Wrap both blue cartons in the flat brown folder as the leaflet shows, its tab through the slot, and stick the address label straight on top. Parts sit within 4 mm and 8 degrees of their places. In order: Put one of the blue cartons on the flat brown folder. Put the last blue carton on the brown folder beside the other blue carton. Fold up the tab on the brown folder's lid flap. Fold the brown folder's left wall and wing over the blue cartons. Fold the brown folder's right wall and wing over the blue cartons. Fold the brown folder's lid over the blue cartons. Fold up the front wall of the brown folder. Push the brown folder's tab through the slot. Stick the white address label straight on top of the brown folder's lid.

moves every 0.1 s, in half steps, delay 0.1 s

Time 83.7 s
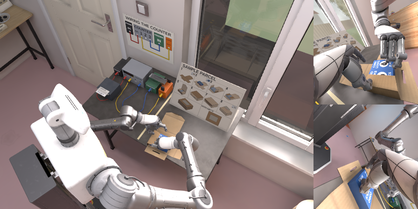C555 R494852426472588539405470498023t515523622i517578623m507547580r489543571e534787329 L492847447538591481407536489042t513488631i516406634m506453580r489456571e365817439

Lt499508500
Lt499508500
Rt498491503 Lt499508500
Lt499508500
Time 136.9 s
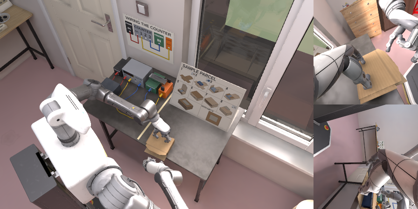C555 R483860403498571570401488510051t511505633i516597635m507547580r489543571e530786293 L495852436491598482411500546024t515477622i517421623m506453580r489457571e396789485

R520528510500490504500t503511490i500491492 L496512498
R506522505500494504500t502510491i500491490
R502516505500496504500t501504495i500491492 Li499496502
R505510509t500501498i500495496
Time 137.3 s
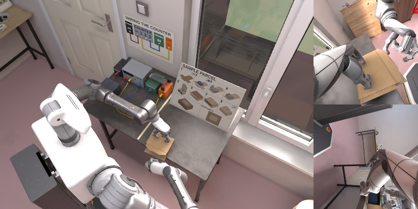C555 R486865405492570571401485503031t514519623i516585626m507547580r489543571e531788298 L495852436491598482411500546024t515477622i517421623m506453580r489457571e396789485

R506506514499498502500t500500499i500496499
R509502518t500501500i500497500
R509498518t500502500
R509496518t501504500i500499500 Lt499502502
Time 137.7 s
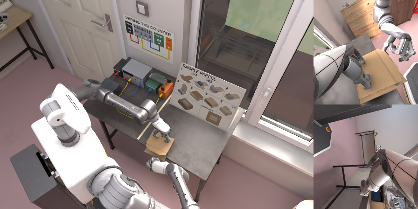C555 R488866408490570571401483502028t515519622i517579623m507547580r489543571e531789301 L495852436491598482411500546024t515477622i517421623m506453580r489457571e396789485

R506492512t500503500i500496499
R503488504t500499500i500501500e510490507
R502484501494502499500t500499500i500501500 Li499496502
R501480503487502498500t500501500
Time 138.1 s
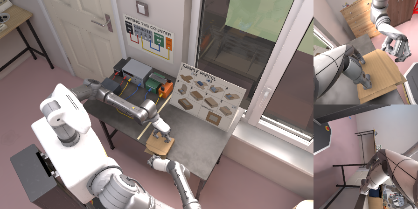C555 R489865410490571570401483503025t515521622i517578623m507547580r489543571e533787303 L495852436491598482411500546024t515477622i517421623m506453580r489457571e396789485

R500478504482502500500t500502500
R501476507476500504500
R503478508472494509500t500502500
R505480509471488510500
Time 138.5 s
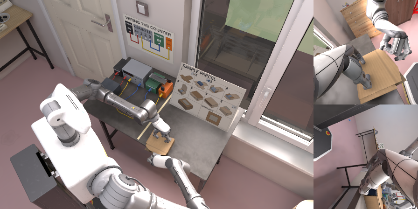C555 R490861411488580558402482506025t515522622i517579623m507547580r489543571e539781310 L496852436491598482411500546024t515477622i517422623m506453580r489457571e396789485

R506484512470484512500t500502500
R506484512470484517500
R505484509473486518500
R505488509478486518500t500502500e500498555
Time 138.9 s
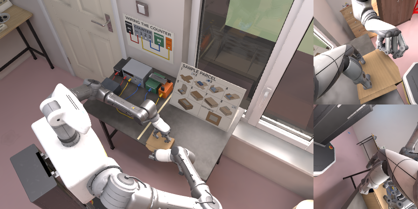C555 R491858412474589538404472501024t515523622i517579623m507547580r489543571e541778322 L496852436491598482411500546024t515477622i517422623m506453580r489457571e396789485

R505488509486488524500e493508548
R505486507495492529500
R504490506500502524500 Li499495502
R501494507501510516500
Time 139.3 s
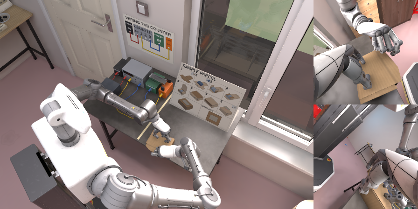C555 R492855413456585529411455498024t515523622i517579623m507547580r489543571e540781327 L496852436491598482411500546024t515477622i517422623m506453580r489457571e396789485

R500496504503508508500
Lt499503502
hold
R497500501500500500500
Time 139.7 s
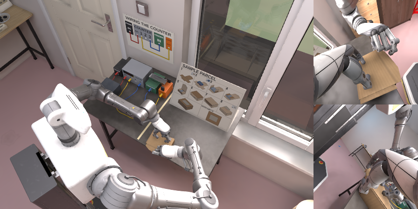C555 R492854413453583531413450502023t515523622i517579623m507547580r489543571e539782326 L495852436491598482411500546024t515477622i517421623m506453580r489457571e396789485

hold
hold
R499498502501514503500
R500498504502528505500
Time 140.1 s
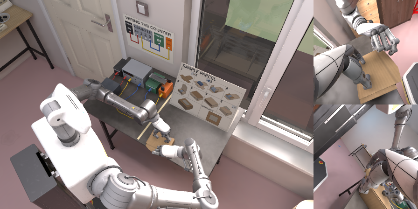C555 R492854414454582533414450506023t515524622i517579623m507547580r489543571e538783324 L495852436491598482411500546024t515477622i517421623m506453580r489457571e396789485

R501498503502532505500t500499500
R501498503503530504500t500499500e496504462
R501502503500516496500
R500506500495502487500t500499500 Li499495502
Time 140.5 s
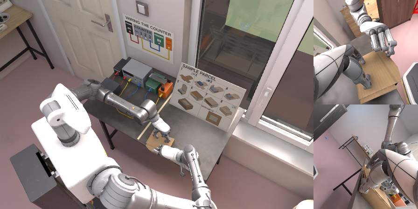C555 R492854415461582542417449523023t515524622i517579623m507547580r489543571e538783316 L495852436491598482411500546024t515477622i517421624m506453580r489457571e396789485

R500508500493494483500t500498500
R500508500493494481500
R502510501492496479500 Lt499504502
R503512499492498476500t500498500
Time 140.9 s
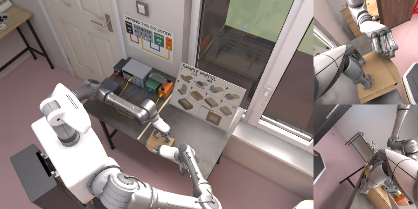C555 R493857415472589536410462522024t515523622i517580623m507547580r489543571e542777320 L495852436491598482411500546024t515477622i517421624m506453580r489457571e396789485

R504510500492500476500
R504510502493504481500i500498500
R504508502497510488500t500501500i500498500
R504504502502516492500t500505499i500495499m500500499r500501499e509484500
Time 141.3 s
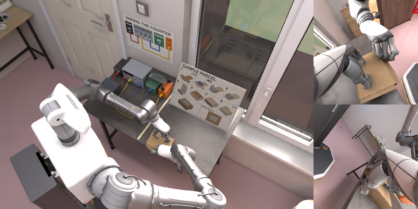C555 R494859415486594532407476527025t515522622i517580623m507547580r489543571e546772323 L495852436491598482411500545024t515477622i517421624m506453580r489457571e396789485

R501502503504518495500t500510499i501491498m500500496r500500497
R501502503504518497500t500499500i500499500m500500501r500500501
R502502501503520499500t499496501m500500502r500500501
R501498503503520499500i499504502
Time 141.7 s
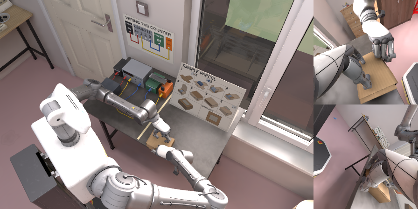C555 R495860416493593536411478540020t516525622i517576622m507547580r489543571e547770321 L496852436491598482411500545024t515477622i517421624m506453580r489457571e396789485

R498498504504522500500i499504502
R496498505504526500500
R498498504503526499500i499503501
R502500505503524499500i499504501 Lt499505502
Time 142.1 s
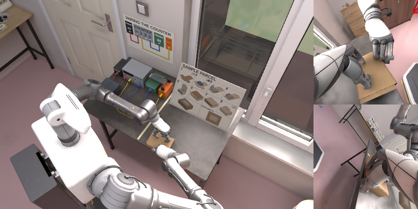C555 R495859416499593538419477554023t515523622i518577624m507547580r489544571e540780310 L496852436491598482411500545024t515477622i517421624m506453580r489457571e396789485

R504500506503516499500 Lt499505501
R504500506501508498500i498504501
Ri497504501
hold
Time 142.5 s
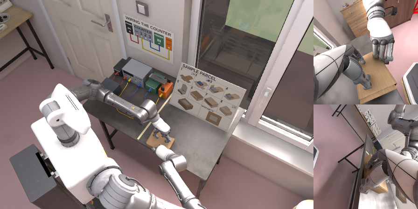C555 R495859416502592538423477559023t515523622i518578624m507547580r489544571e535785306 L496852436491598482411500545025t515478622i517421624m506453580r489457571e397789485

hold
R500492491502498505500i497504501
R500482478506496512500i496505500 L492508498
R515466474502504514500i498501500 L488484501500502496500
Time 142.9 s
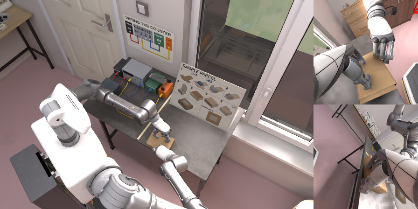C555 R495857414498591541423473557025t515523622i516582625m507547580r489544571e538781305 L496852436491598482411500545025t515478622i517421624m506453580r489457571e396789485

R533454478497512516500i500498499 L478460505502504487500t499503501
R546460502496516518500i501497499 L451454519503506475500t500498500i500501499
R551478527495520520500i500497499 L425470531506506469500t501497499i501504498
R547490549493520519500e529464556 L432492527504504473500t501497499
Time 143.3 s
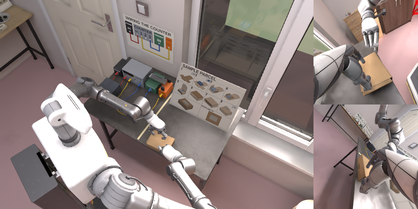C555 R505850414490591539435464567024t515523622i517579623m507547580r489544571e545769306 L486844440507599485414513549027t515479623i516419624m506453580r489457571e380786488

R539500561493520519500i500499500e510498554 L455506516503504479500
R532514562495520520500 L468512511504504482500i500501500
R521522552497518516500 L472514509504506482500
R509514531497510510500 L479514501505506480500
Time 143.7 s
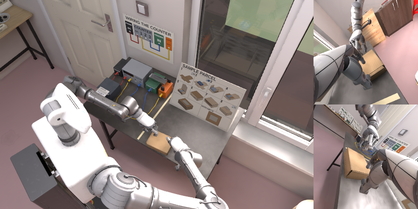C555 R512853428482591537451459577024t515523622i517579623m507547580r489544571e545773316 L479846443521597488419524553025t515478622i517421624m506453580r489457571e367784487

L487516496505506480500
L492516494505508480500
L494516495506508478500
L496516494506508478500
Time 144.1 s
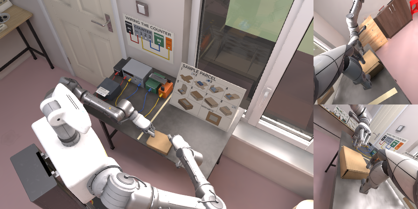C555 R512853429481591537452459578024t515523622i517579623m507547580r489544571e544774317 L478849443536593490426535558025t515478622i517421624m506453580r489457571e362785485

L496514494507508481500
L498512495509506482500
L497512492509506482500
L498508495504504487500
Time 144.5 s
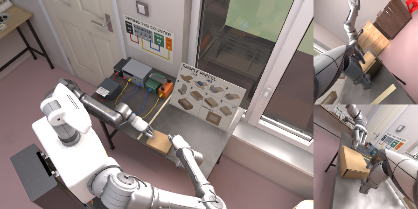C555 R512853429481591537452459578024t515523622i517579623m507547580r489544571e544774317 L478852442548587493435541564025t515478622i517421624m506453580r489457571e360786484

L499502497
R498498499 L499500497500500500500
hold
hold
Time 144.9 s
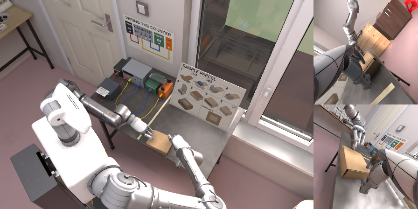C555 R512853429481591537452459578024t515523622i517579623m507547580r489544571e544774317 L478853441550586493436542565025t515478622i517421624m506453580r489457571e360787484

hold
hold
L500498500
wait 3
R482494505 L509498491500498500500
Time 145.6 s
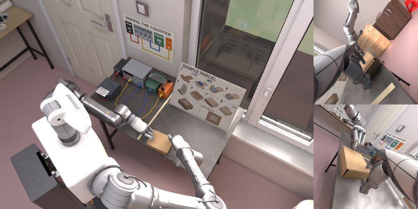C555 R512853429481591537452459578024t515523622i517579623m507547580r489544571e544774317 L478853442550586493436542565025t515478622i517421624m506453580r489457571e360786484

R469490514500498500500e504494524 L517498484500496500500
R473490514e494508513 L519498484
R484496506e491516500 L517500488
R491498500e494512499 L516500490
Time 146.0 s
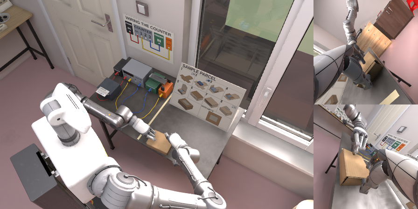C555 R507852431481591537452459577024t515522622i517579623m507547580r489544571e544774319 L482853439550586494435542563025t515478622i517421624m506453580r489457571e362791480

Re497506501 L512498493
L507496495t500499500
R497498501 L503498499
R504498511 L506498510
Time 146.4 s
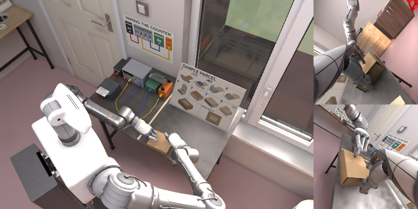C555 R507852432481591537452459577024t515522622i517579623m507547580r489544571e544775319 L484853438550586494435542563025t515478622i517421624m506453580r489457571e363792479

R510498525 L511498523t500498500
R514498531 L515498529
R514498527t500501499 L511498528
R519494507 L491496523
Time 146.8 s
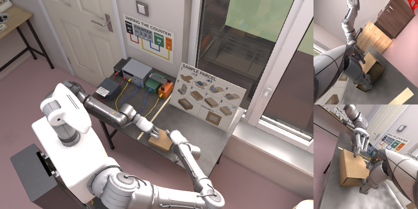C555 R510852438481591537452459577024t515522622i517579623m507547580r489544571e543776324 L487853444550586494435542563024t515477622i517421624m506453580r489457571e367788484

R525488490 L470490521
R524460483 L452462521t500501500
R518438486t500500501e526454488 L447440523
R510456494e520464496 L464458514
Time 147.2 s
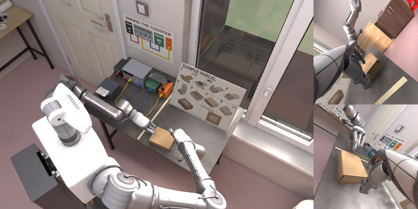C555 R515845435481591537452459577024t515523622i517579623m507547580r489544571e546770320 L478845449550586494435542563024t515477622i517421624m506453580r489457571e359779489

R503484499e504492500 L488486506
hold
hold
hold
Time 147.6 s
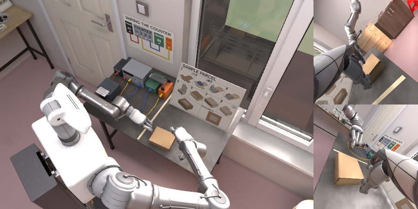C555 R516843435481591537452459577024t515523623i517579623m507547580r489544571e547769320 L476844450550586494435542563024t515477622i517421624m506453580r489457571e358777490

hold
hold
L499498497
Lt500500501i500499502
R499498497 Lt499506506i499492507
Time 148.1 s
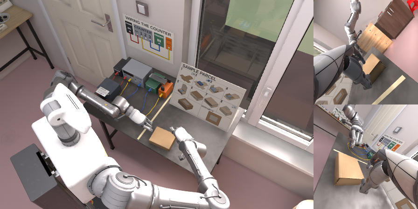C555 R516843435481591537452459577024t515523623i517579623m507547580r489544571e547769320 L476844450550586494435542563025t515478622i517421624m506453580r489457571e358777490

Lt496517511i499479511
Lt495527510i500472508
Lt496524504i501477502
Li501489499
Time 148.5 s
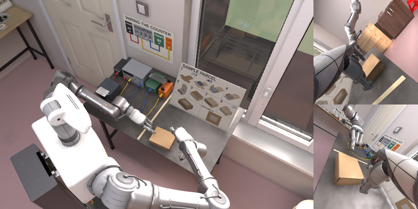C555 R516843435481591537452459577024t515523623i517579623m507547580r489544571e547769320 L476844450550586494435542563065t510503635i516391635m506453580r489457571e358777490

Lt499507498
hold
hold
Lt500501500
hold
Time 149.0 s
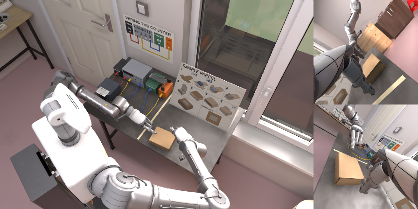C555 R516843435481591537452459577024t515523623i517579623m507547580r489544571e547769320 L476844450550586494435542563074t509510633i516388634m506453580r489457571e358777490

hold
L493498501500498500500t500498501i500502501
L463494522497490496500t501493501i500509501
L430492544494482490500t502490501i500512501
L413492552493478488500t502490500i500512500
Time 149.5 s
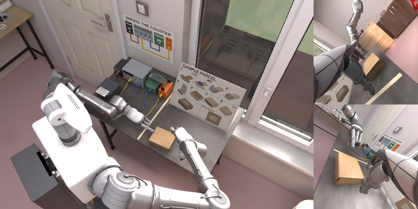C555 R516843435481591537452459577024t515523623i517579623m507547580r489544571e547769320 L469843455553585495432546557064t509505634i516397635m506453580r489457571e348774488

R496496500498498499500 L411492552492476489500i500510500
R497492510490490497500 L412492553494476490500i500510500
R496486522481484498500 L416492555494476488500t501498498i500511500
R494482526479480499500 L416494555494474488500t501495500i500511500
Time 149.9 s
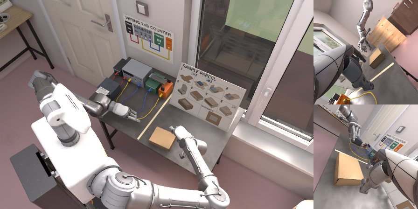C555 R515842437480594529446465577024t515523623i517579623m507547580r489544571e548767326 L450841468560580500427554542050t511498634i516410635m506453580r489457571e330765481

R494482526476480500500 L414494554492474489500t502491500i500511500
R494480526476480500500 L413492552492476489500t502490500i500511500e455452483
R494480526477480498500 L413492552494476488500t502489500i500505500
R494482526479480499500 L415492552494476488500t502489501i500505500
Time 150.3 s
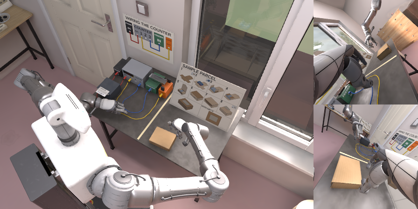C555 R514838443478597508434478572024t515523623i517579623m507547580r489544571e548762342 L432839480566575507426562525032t513486634i517423635m507453580r489457571e319755476

R493482523479482499500 L414492554494474490500t502491501i500504500
R497488512487490498500 L415490552494474490500t501492500
R499494502496496498500 L413492552494476488500t500499500i500501500
L416492551494476488500t501491498i501511497m500500499r500500499e485478490
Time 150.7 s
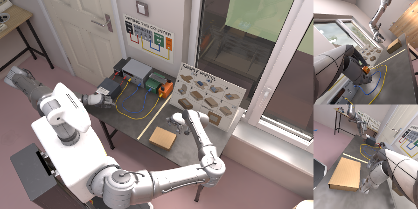C555 R513836446478597497428486568024t515523623i517579623m507547580r489544571e547759351 L413837493569571515428569508021t514477634i517426635m507453580r489457571e313748473

L415490552494474490500t500499500i499500500m500501500r500499500
L415492552492474489500t500497500m500500501r500500501
L415492552493476488500t500492499i500506499m500500499r500500499
L415492552494476488500t500500501i500498500m500499500r500501500
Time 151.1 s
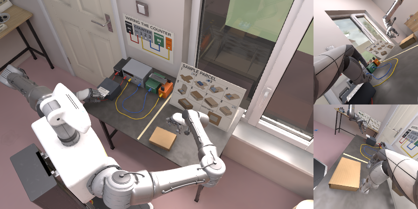C555 R513836446478598497428486568024t515523623i517579623m507547580r489544571e547759351 L394835505571566523434575490015t515472634i516429635m507453580r489456571e310744470

L415490552494474490500t500501500
L417490553494474490500m500500501r500500501
L421492549494476490500e494502490
L450494529496484494500e500504500
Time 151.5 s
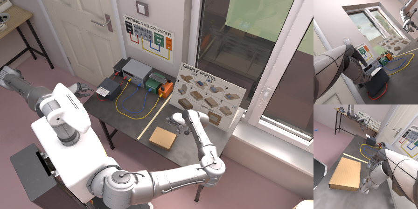C555 R513836446478598497428486568024t515523623i517579623m507547580r489544571e547759351 L376833517571562532443578475017t515473634i517426635m507453580r489457572e307743468

Le500504500
hold
hold
hold
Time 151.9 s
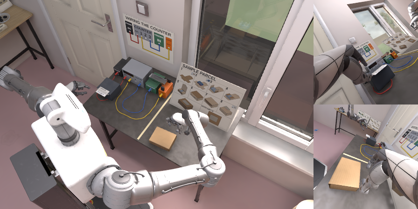C555 R513836446478598497428486568024t515523623i517579623m507547580r489544571e547759351 L374833518571562534444579473017t515473634i517426635m507453581r489457572e307743467

hold
hold
L516528503
L533554509500498500500t500493499i500506499m500500499r500500499
L541546515t500499500i499500500m500500499
